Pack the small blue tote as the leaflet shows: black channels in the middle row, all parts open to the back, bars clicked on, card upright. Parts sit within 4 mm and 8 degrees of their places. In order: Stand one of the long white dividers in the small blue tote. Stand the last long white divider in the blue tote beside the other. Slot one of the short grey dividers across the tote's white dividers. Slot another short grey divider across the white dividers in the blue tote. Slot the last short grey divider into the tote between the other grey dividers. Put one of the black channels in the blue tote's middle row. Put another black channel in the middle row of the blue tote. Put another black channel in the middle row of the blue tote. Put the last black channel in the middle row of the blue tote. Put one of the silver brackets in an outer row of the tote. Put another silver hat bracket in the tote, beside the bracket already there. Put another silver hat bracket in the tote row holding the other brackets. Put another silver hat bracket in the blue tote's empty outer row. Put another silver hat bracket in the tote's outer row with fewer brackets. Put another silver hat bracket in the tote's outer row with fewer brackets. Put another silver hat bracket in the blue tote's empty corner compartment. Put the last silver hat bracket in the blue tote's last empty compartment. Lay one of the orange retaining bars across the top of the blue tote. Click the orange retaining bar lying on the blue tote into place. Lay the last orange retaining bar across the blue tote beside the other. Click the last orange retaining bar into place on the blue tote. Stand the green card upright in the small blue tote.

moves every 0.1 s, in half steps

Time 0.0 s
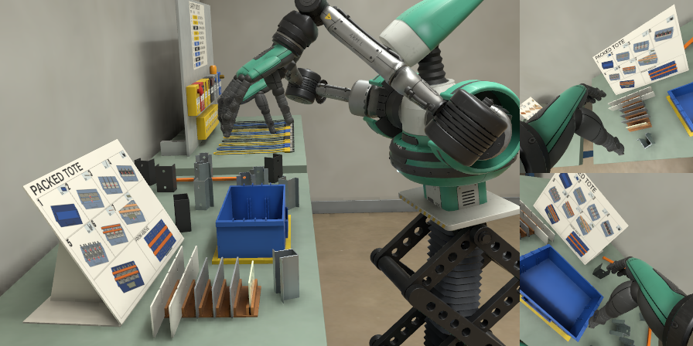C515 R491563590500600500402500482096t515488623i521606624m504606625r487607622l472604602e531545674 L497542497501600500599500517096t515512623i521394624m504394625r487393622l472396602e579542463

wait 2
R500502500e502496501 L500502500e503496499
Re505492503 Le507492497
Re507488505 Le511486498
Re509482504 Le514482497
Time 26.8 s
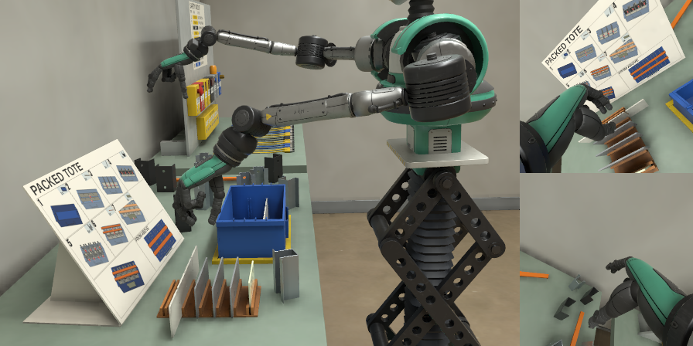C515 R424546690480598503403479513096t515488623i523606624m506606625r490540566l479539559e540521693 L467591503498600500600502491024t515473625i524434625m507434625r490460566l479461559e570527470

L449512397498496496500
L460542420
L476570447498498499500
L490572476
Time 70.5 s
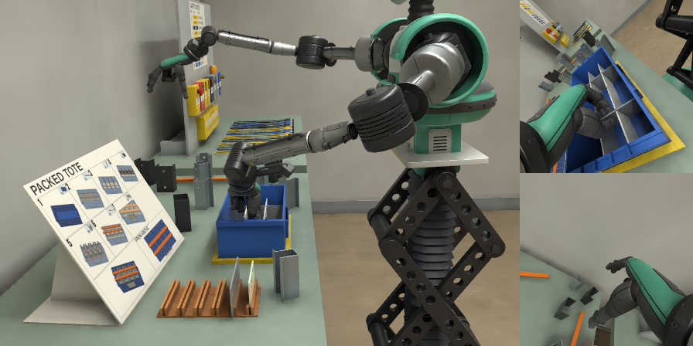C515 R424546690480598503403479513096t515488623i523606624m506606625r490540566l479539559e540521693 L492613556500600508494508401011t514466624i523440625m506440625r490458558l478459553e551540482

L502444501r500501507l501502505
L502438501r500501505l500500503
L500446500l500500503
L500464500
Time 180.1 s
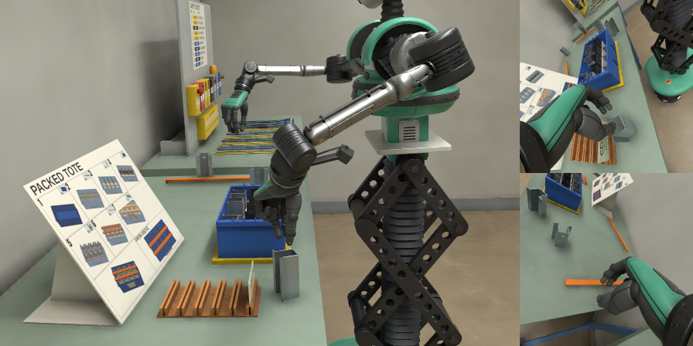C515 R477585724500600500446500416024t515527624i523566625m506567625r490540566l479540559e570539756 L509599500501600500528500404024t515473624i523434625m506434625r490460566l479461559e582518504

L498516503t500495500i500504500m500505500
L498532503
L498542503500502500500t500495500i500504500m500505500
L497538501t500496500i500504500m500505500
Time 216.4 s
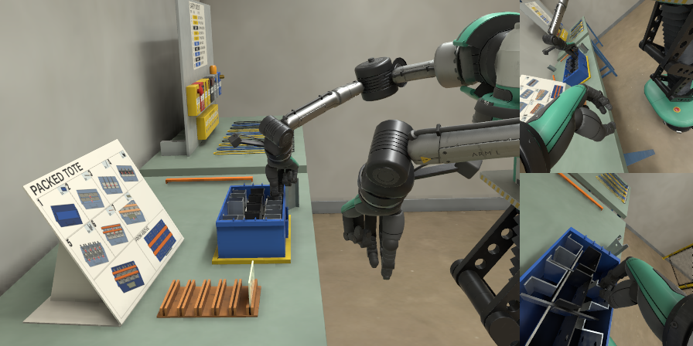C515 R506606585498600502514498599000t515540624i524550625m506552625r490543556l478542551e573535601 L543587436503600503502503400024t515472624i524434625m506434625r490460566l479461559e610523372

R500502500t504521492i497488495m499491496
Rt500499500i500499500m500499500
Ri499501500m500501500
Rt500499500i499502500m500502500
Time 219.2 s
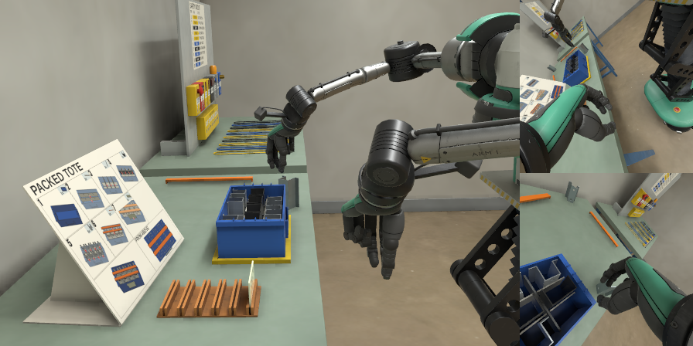C515 R509591612496600507458492590024t515527624i524567625m507567625r490540566l479539559e597525622 L543587436503600503502503400024t515472624i524434625m506434625r490460566l479461559e610523372

R515502602508438503500
R513512598505442503500
R511522587504450505500
R507534558504466505500
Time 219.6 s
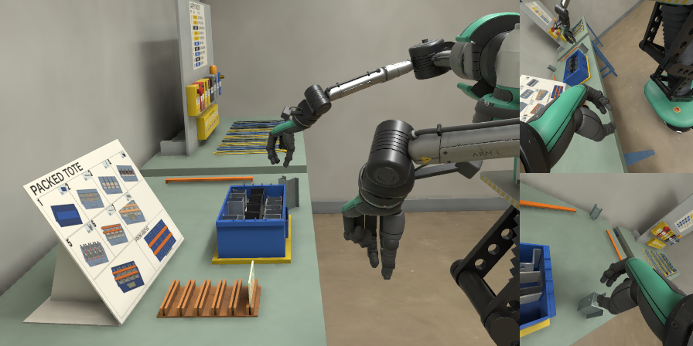C515 R511594631491599508426488566024t515527624i524567625m507567625r490540566l479539559e615525627 L543587436503600503502503400024t515472624i524434625m506434625r490460566l479461559e610523372

R502540528502484504500
R500530507
R500512500500500500500
hold
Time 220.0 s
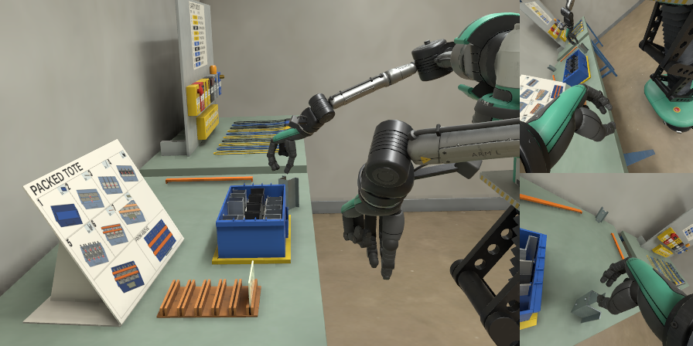C515 R511599635489599509422486561024t515527624i524567625m507567625r490540566l479539559e616526627 L543587436503600503502503400024t515472624i524434625m506434625r490460566l479461559e610523372

hold
hold
hold
hold
R499516502499498502500t500505500i500495500m500495500
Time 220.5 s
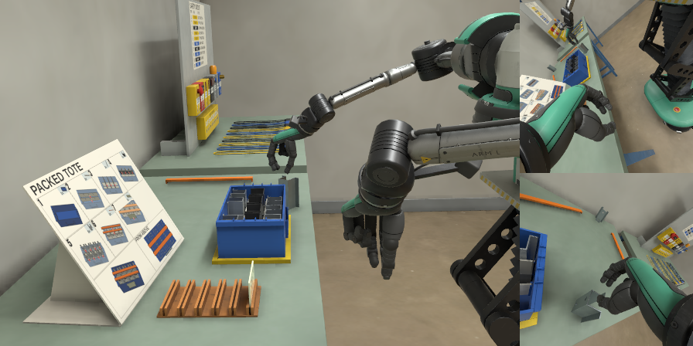C515 R511599635489599509422486561024t515527624i524567625m507567625r490540566l479539559e616526627 L543587436503600503502503400024t515472624i524434625m506434625r490460566l479461559e610523372

R501530503
R502540504i500495500m500495500
R501538503t500504500i500495500m500495500e485500497
R500526500500498500500t500504500i500495500m500495500
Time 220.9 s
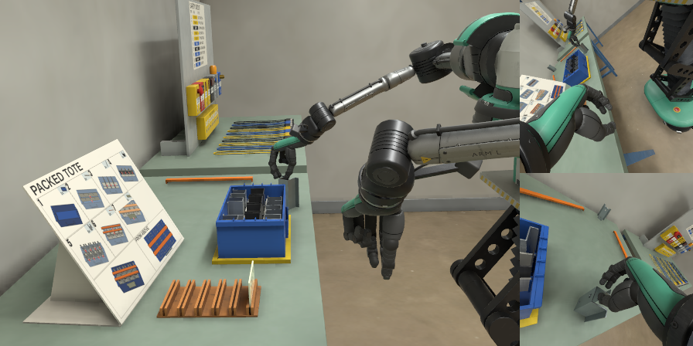C515 R511606635489599508421486560013t515533624i524561625m507561625r490540566l479539559e614527627 L543587436503600503502503400024t515472624i524434625m506434625r490460566l479461559e610523372

Rt500504500i500495500m500495500
Rt500504500i500495500m500495500
Rt500504500i500495500m500495500
Rt500504500i500494500m500494500
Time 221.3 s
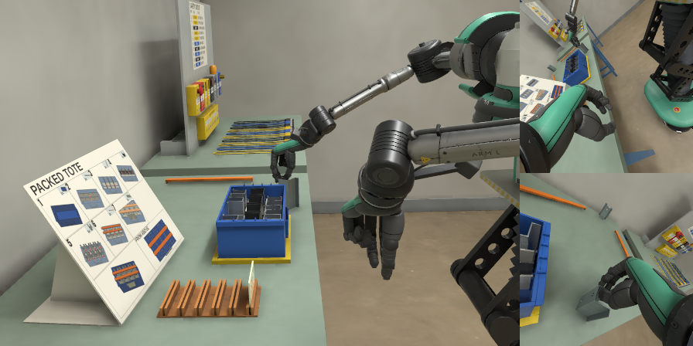C515 R511607635488599508421486559002t515537624i524555626m507554626r490540566l479539559e614527627 L543587436503600503502503400024t515472624i524434625m506434625r490460566l479461559e610523372

Rt500504500
Rt501514495i498493497m499493496r500500499l500500499
Rt503529486i496487493m498487491r500500497l501500497
Rt506539476i494481489m498482487
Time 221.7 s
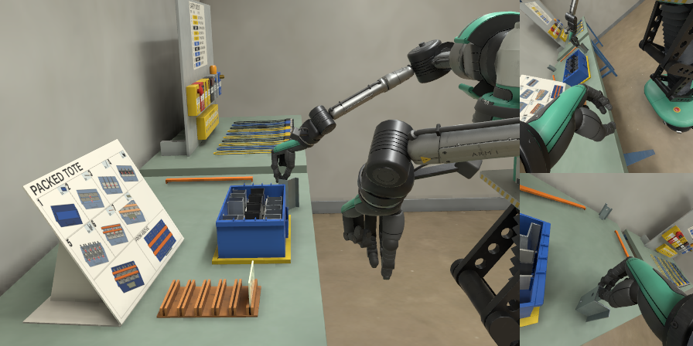C515 R511607635489599508421486559000t515540624i524552625m506552625r490540565l479539558e614527627 L543587436503600503502503400024t515472624i524434625m506434625r490460566l479461559e610523372

R500496500t506537478r500500497l501501497
R500484500t506537478i494480490m499481488r500500497l501500498
R500468500r500500497l500500498
R500456500r500500497l500500498
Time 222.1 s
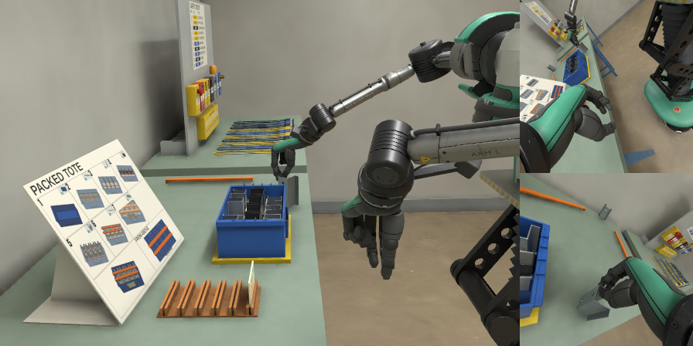C515 R511605635488599508421486559000t515541624i524552625m507552625r490540561l479539555e615526627 L543587436503600503502503400024t515472624i524434625m506434625r490460566l479461559e610523372

R500452500
R501458498r500501497l500501498
R500466500
R500482500
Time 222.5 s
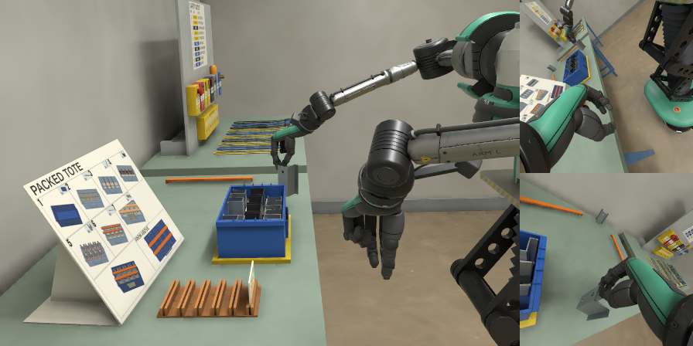C515 R511597635488599508421486559000t515540624i524552625m507552625r491541558l479540553e617525628 L543587436503600503502503400024t515472624i524434625m506434625r490460566l479461559e610523372

R500492500r499501498l500501499
hold
hold
Rr500502499l500501499
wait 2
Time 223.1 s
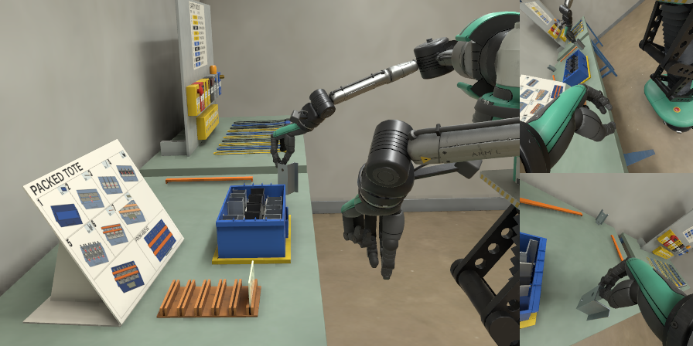C515 R511596635488599508421486559000t515540624i524552625m507552625r490543556l478542551e617525628 L543587436503600503502503400024t515472624i524434625m506434625r490460566l479461559e610523372

R500474500
R500448500
R500414500500498500500
R500400493498492499500
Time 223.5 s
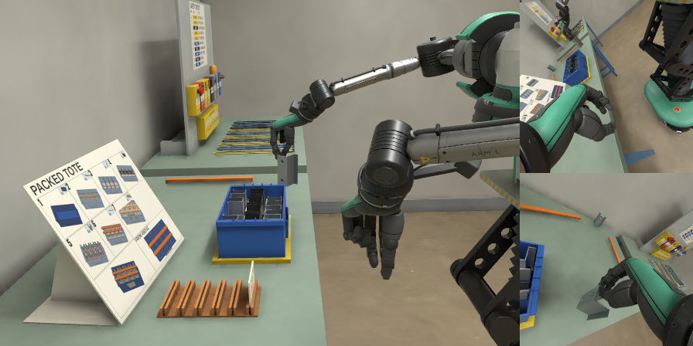C515 R511587635488599508421486559000t515540624i524552625m507552625r490543556l478542551e620524628 L543587436503600503502503400024t515472624i524434625m506434625r490460566l479461559e610523372

R498408482498472499500
R497434466498452499500
R495466461500438500500
R495486458500434500500
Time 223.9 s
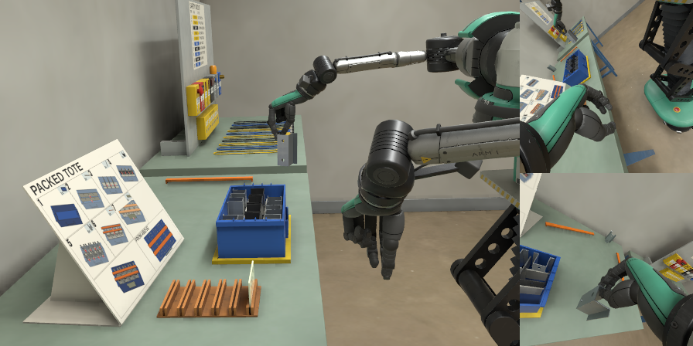C515 R510573629487599504407487535000t515540624i524552625m507552625r490543556l478542551e624522628 L543587436503600503502503400024t515472624i524434625m506434625r490460566l479461559e610523372

R495498458498432499500
R493498457498432499500
R493500457498432499500
R493500457500432500500
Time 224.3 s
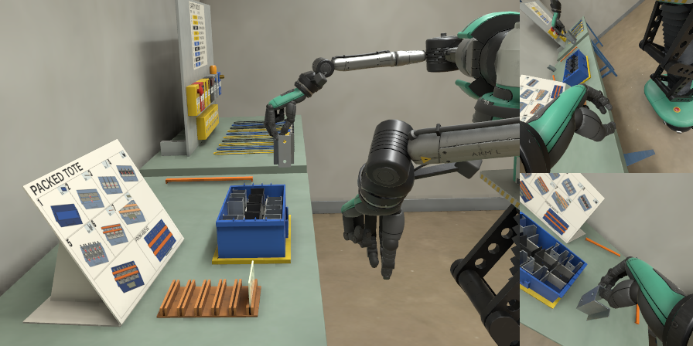C515 R509573621488599498401488489000t515540624i524552625m507552625r490543556l478542551e623522628 L543587436503600503502503400024t515472624i524434625m506434625r490460566l479461559e610523372

R494500455498432499500
R494500455498432499500
R493502457498432499500
R492500456500432500500e439496490
